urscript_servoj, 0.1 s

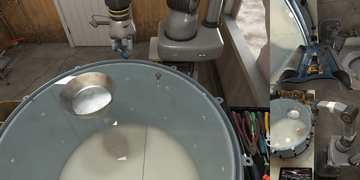R joints 36 12 106 0 62 -166, 301 -202 377, 0 0 -100, -65 76 0, 3, tips 0 -7 123, 11 0 126, 0 10 125, -9 0 125. Torso joints 330. Camera 822 -83 751, -68 -13 -72, -11 99 -8
servoj([0.6234, 0.2122, 1.8443, -0.0017, 1.0805, -2.9028])
rq_move(248)
set_thumb([0.000, -0.007, 0.123])
set_index([0.011, 0.000, 0.126])
set_middle([0.000, 0.010, 0.125])
set_ring([-0.009, 0.000, 0.125])
set_torso([0.330])

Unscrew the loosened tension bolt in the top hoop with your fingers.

servoj([0.6233, 0.2059, 1.8359, -0.0032, 1.0957, -2.7190])
rq_move(255)
set_thumb([0.000, 0.000, 0.117])
set_index([0.006, 0.000, 0.124])
set_middle([0.000, 0.002, 0.121])
set_ring([-0.001, 0.000, 0.120])
